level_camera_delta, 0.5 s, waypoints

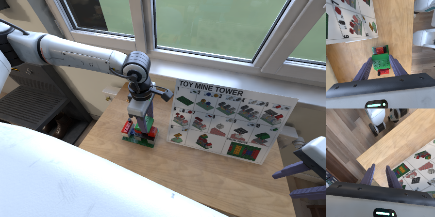R 345 413 56, 0 100 0, -46 0 89, 40. L -64 450 279, 0 100 0, -27 0 -96, 63. Base. Head 22 52. Camera 589, 0 79 62, 100 0 0

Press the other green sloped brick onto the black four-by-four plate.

R500500501500500500500 L499509500499500500488 B500500500
